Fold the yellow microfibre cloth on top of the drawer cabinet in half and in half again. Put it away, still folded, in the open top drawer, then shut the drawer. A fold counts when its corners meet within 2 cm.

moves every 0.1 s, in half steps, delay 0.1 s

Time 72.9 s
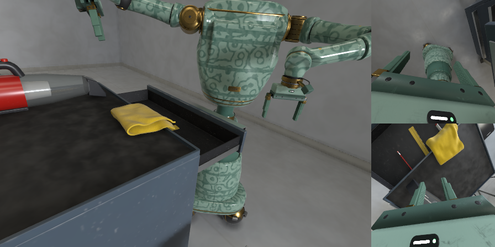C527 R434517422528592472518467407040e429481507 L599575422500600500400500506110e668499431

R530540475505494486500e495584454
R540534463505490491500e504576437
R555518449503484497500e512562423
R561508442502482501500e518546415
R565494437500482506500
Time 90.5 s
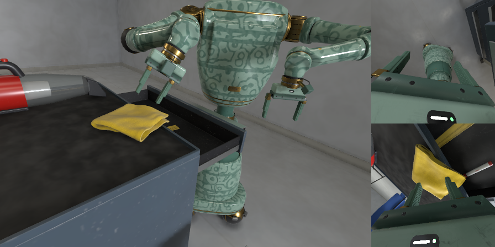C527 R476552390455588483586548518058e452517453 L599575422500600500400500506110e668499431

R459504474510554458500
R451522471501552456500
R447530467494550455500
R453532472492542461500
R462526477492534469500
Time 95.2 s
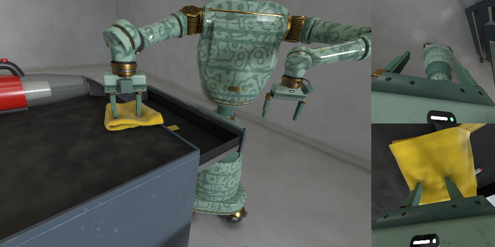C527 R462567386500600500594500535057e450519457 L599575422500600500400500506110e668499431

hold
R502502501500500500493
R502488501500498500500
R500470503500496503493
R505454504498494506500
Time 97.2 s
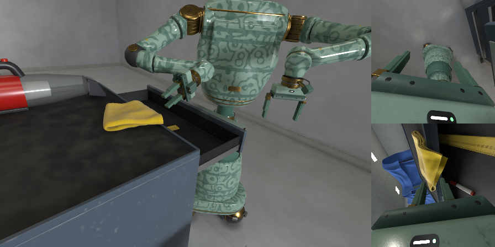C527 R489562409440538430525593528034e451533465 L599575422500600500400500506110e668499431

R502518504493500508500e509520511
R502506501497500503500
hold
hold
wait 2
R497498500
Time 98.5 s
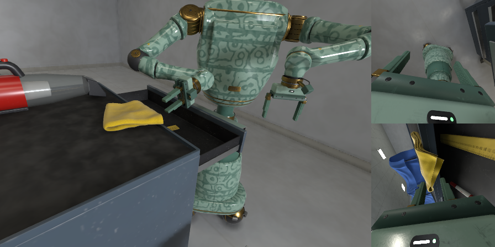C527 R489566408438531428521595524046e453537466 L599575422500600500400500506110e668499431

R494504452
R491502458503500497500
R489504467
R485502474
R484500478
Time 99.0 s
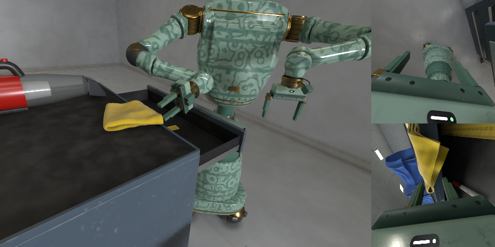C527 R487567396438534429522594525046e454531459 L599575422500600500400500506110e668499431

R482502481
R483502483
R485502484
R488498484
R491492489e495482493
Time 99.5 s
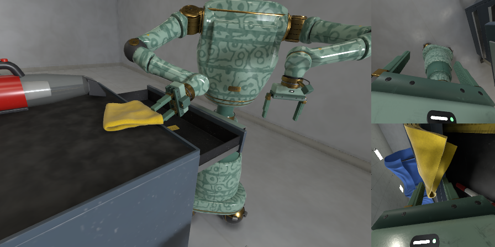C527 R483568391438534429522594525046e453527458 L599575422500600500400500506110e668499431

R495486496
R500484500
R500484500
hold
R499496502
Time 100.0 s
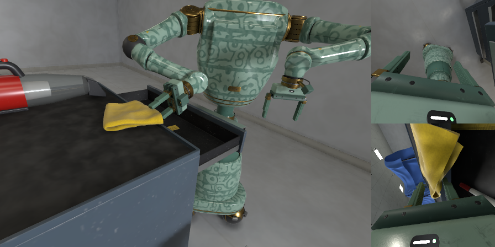C527 R481565389438534429522594525046e452524457 L599575422500600500400500506110e668499431

hold
hold
R502500501
hold
R502500501
R502500501
hold
R502498501
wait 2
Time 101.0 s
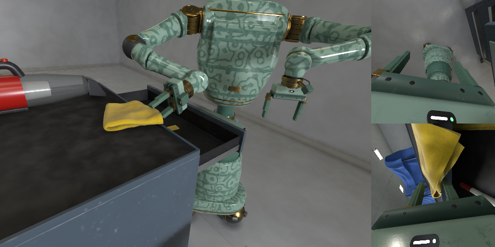C527 R481565389438534429522594525046e452524457 L599575422500600500400500506110e668499431

hold
R502494504
R503488505
R505486507
R506486505
R505486504
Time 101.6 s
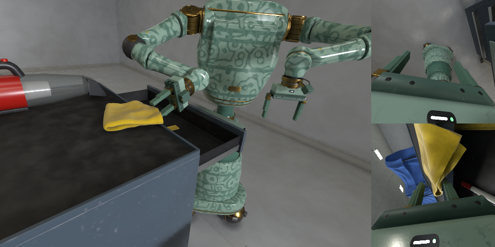C527 R482563390438534429522594525046e452524458 L599575422500600500400500506110e668499431

R503484503
R499482502
R497484500
R494492498
R489498491
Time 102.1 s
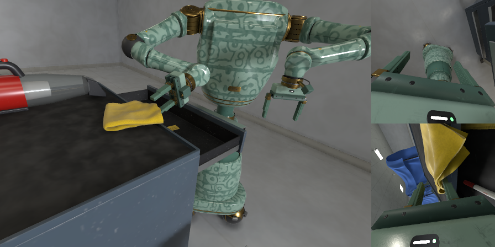C527 R482559390438534429522594525046e451524458 L599575422500600500400500506110e668499431

R485500490
R487502491
R491500495
hold
hold
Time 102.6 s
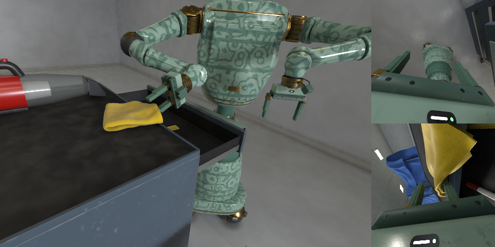C527 R479559388438534429522594525046e450522458 L599575422500600500400500506110e668499431

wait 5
R502500501500500500492
hold
R499500502500500500492
hold
R500498500500500500492
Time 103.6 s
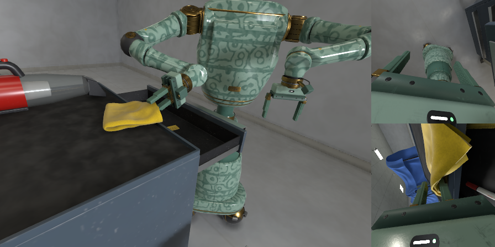C527 R479559388438534429522594525029e450522458 L599575422500600500400500506110e668499431

hold
R500498500500500500492
hold
R500500503500500500494
hold
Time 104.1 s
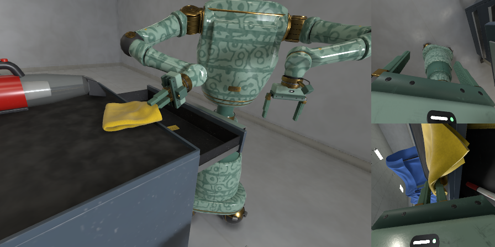C527 R479559388438534429522594526013e450521458 L599575422500600500400500506110e668499431

R500500500500500500497
hold
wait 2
R499498502500500500497
R497496500
R494496498
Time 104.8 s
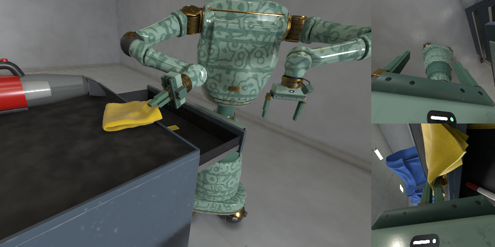C527 R479559388438534429522594525006e450522458 L599575422500600500400500506110e668499431

R494496498
R496496499
hold
hold
hold
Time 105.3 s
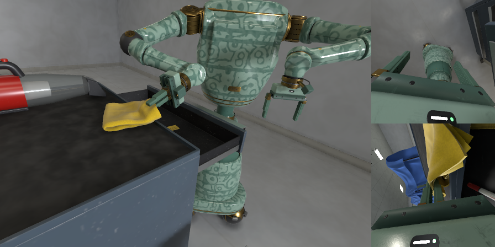C527 R478558388438534429522594525006e449521459 L599575422500600500400500506110e668499431

hold
hold
R497498500
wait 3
R494488500503500497500
R489478498504500495500e487474502
R484470497507500495500
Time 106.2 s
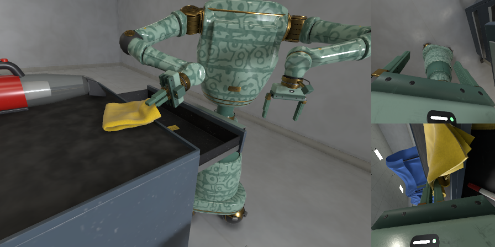C527 R477557387439535429523594526006e448520459 L599575422500600500400500506110e668499431

R483466496508500494500
R480464496509500492500
R478464494508500494500
R476468495508500494500
R474470493508500491500
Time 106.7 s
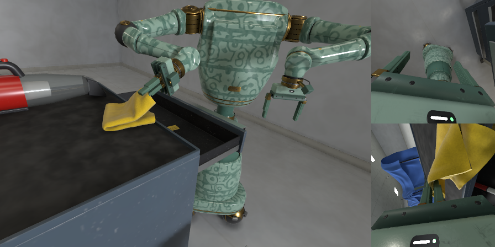C527 R472549386441542432528591532006e444512461 L599575422500600500400500506110e668499431

R473472492508500491500
R470474492509500492500
R470474492509500492500
R468474491509500492500
R467478490508500491500
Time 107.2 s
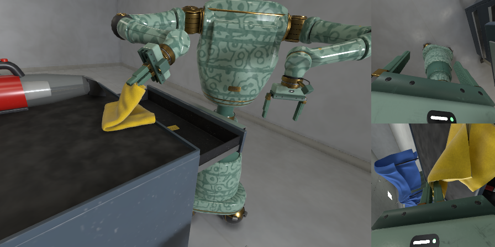C527 R465542384444552435534586539006e440506466 L599575422500600500400500506110e668499431

R465484491507500492500
R464490490505500494500
R461492490507500495500
R462496488507500495500
R465498491504500495500
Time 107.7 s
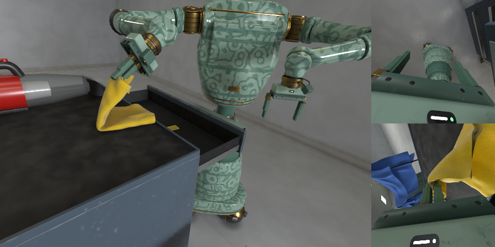C527 R455538381447559439539581544006e437502470 L599575422500600500400500506110e668499431

R474506493503500497500
R481514497
R487518497
R491516498
R494508500
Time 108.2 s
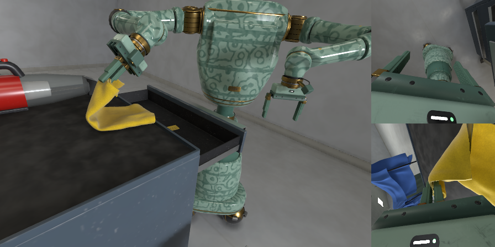C527 R449541379448561440540579546006e436502472 L599575422500600500400500506110e668499431

hold
hold
hold
hold
hold
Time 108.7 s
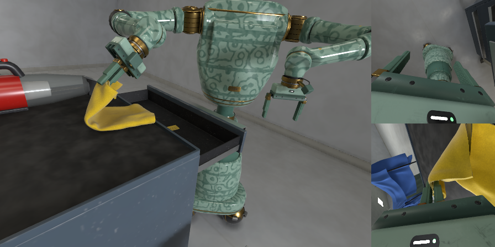C527 R448542378448561440540579546006e436503472 L599575422500600500400500506110e668499431

hold
hold
hold
hold
hold
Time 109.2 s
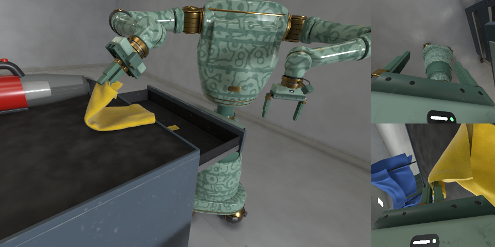C527 R448542378448561440540579546006e436503472 L599575422500600500400500506110e668499431

hold
hold
hold
hold
hold
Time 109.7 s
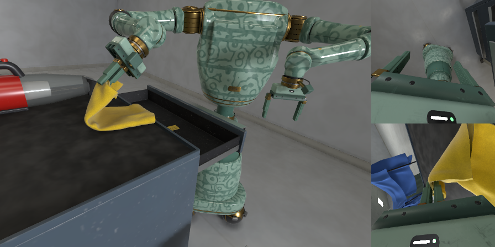C527 R448542378448561440540579546006e436503472 L599575422500600500400500506110e668499431

hold
R502500501
R512496505
R523494507e501494496
R529492509499500502500e505492488
R533494510497500503500
R533502510497500503500
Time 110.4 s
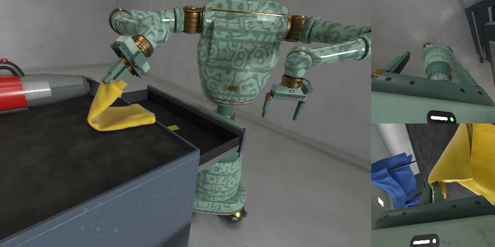C527 R452541380448561440540579546006e436502471 L599575422500600500400500506110e668499431

R532510509496500505500
R530514511493500505500
R530514511493500505500
R529516509495500506500
R526518507495500506500
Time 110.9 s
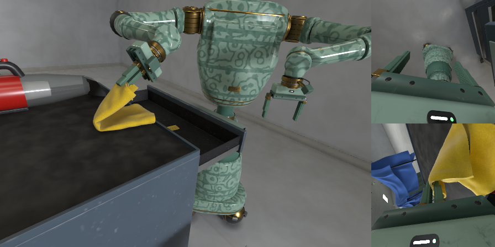C527 R460543382446556437537583542006e438504468 L599575422500600500400500506110e668499431

R525518508493500505500
R522520508492500506500
R520520507493500508500
R519520506493500508500
R516518506493500505500
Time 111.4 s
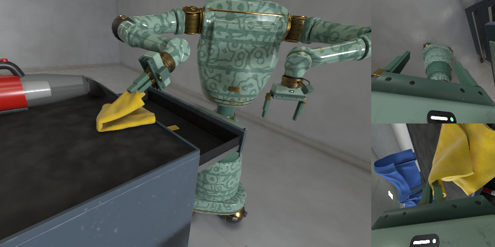C527 R466548384443550434532587537006e441509464 L599575422500600500400500506110e668499431

R514518505493500505500
R512518505495500506500
R510518504495500506500
R510514504495500503500
R507512504495500503500
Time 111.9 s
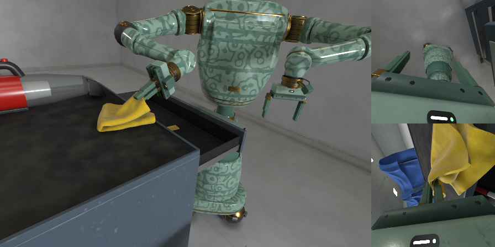C527 R470553385441543432528590532006e443513462 L599575422500600500400500506110e668499431

R503506503
R502502501
hold
hold
hold
R493488499507496504500
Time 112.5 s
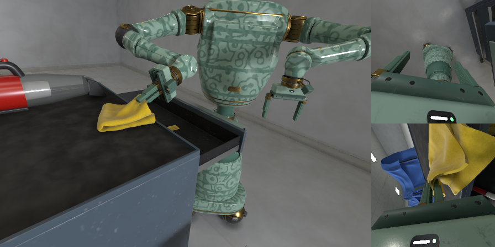C527 R471555386440540431527591530006e444515462 L599575422500600500400500506110e668499431

R486478495515492510500
R478468494519490514500
R476466495522488514500
R476466495522486517500
R478470494524484521500e486464509
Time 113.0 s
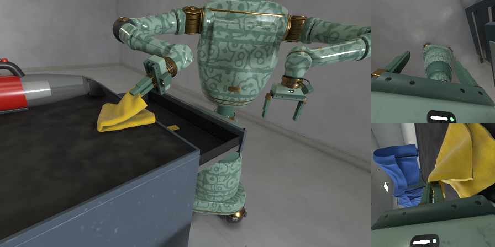C527 R466549384442545432515588546006e442510464 L599575422500600500400500506110e668499431

R478474494526482525500
R481478494526480528500
R483482496528478529500
R483482496526478531500
R484484497523480528500
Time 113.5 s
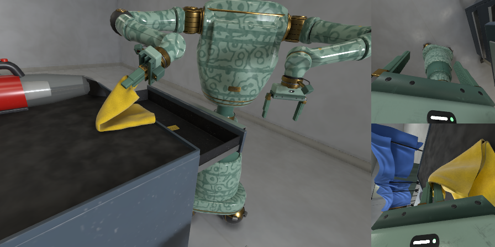C527 R461543382442547433484574565006e439503466 L599575422500600500400500506110e668499431

R487486497520484523500
R491490498514490515500
hold
hold
hold
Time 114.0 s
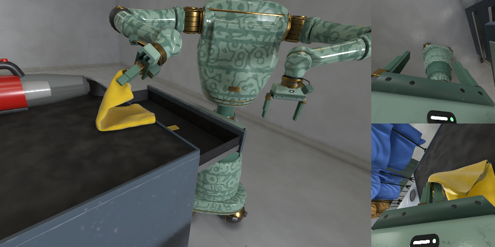C527 R459541382442547433468562571006e438500467 L599575422500600500400500506110e668499431

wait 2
R507502504500498506500
R513506506502496510500
R519508506504494514500
R522508506505492515500
R523508507505492515500
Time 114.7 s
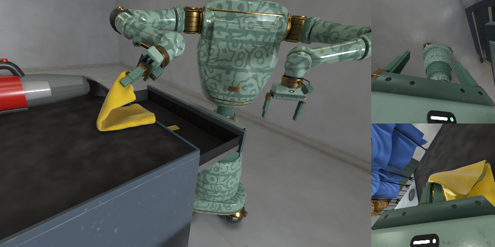C527 R461542383441545432463559571006e439502466 L599575422500600500400500506110e668499431

R522508508505494515500
R519510509504494514500
R518512507501496511500
R515512508499496510500
R515512508501496508500
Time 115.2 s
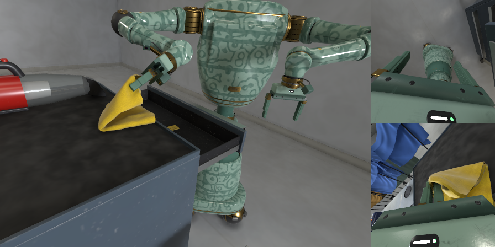C527 R466545384440540431452552571006e441504463 L599575422500600500400500506110e668499431

R515512508501498508500
R515512508501498508500
R513510506501498508500
R510508506499498507500
R506504505
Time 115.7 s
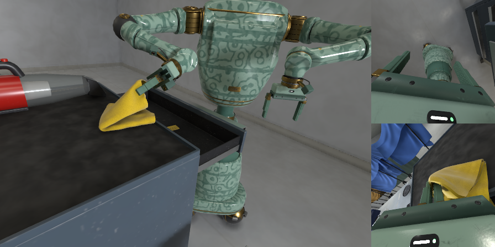C527 R470548386439535429447548570006e443507460 L599575422500600500400500506110e668499431

hold
hold
hold
R490492496498504490500
R480486493496508480500e488480511
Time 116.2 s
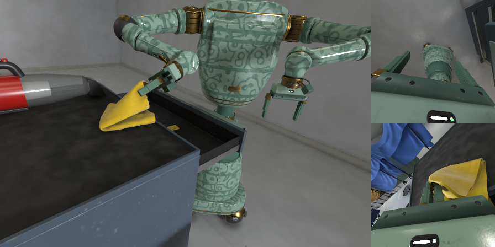C527 R471549387438534429446548570006e444508460 L599575422500600500400500506110e668499431

R474482493492512472500e483474517
R473482495492512469500
R471480491492514467500
R471480491492514467500
R471484491491514468500
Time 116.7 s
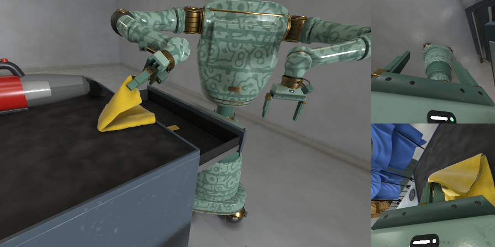C527 R464544384441546433469564571006e440503464 L599575422500600500400500506110e668499431

R470488492489516470500
R470492492488518471500
R468494491488520471500
R471496491490518472500
R470496492490518472500
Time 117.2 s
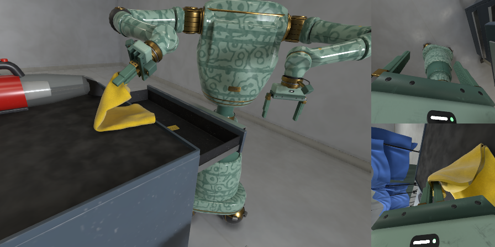C527 R456542382444554437496574567006e437501469 L599575422500600500400500506110e668499431

R470496492490518472500
R475498492491516474500
R490504496
R506510502502500501500
R521512510506492511500
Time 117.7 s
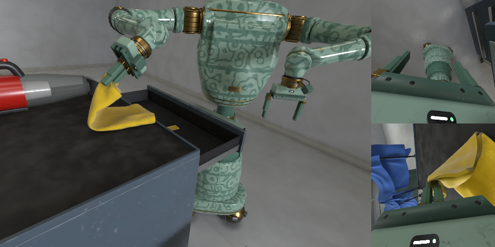C527 R450542379449561440521577560006e436500471 L599575422500600500400500506110e668499431

R528510511508488515500
R528508511508488515500
R525508508507488514500
R514504505
R506500502503498503500
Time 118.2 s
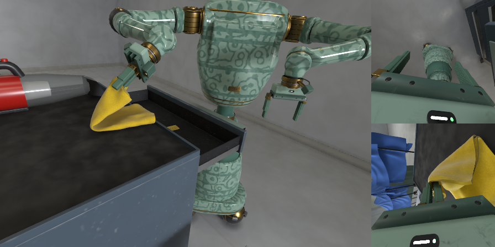C527 R456545382447559438505574567006e437502469 L599575422500600500400500506110e668499431

hold
hold
hold
hold
R508504507497500503500
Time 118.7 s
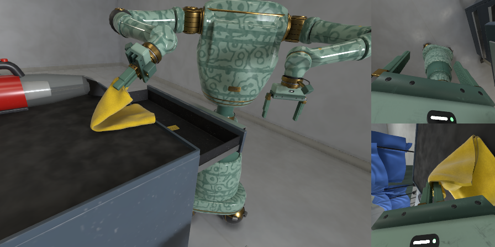C527 R457545382447559439505574567006e437502469 L599575422500600500400500506110e668499431

R515508513493500505500
R520510517490500505500
R521512518489502506500
R521512518488502505500
R521512518486504504500
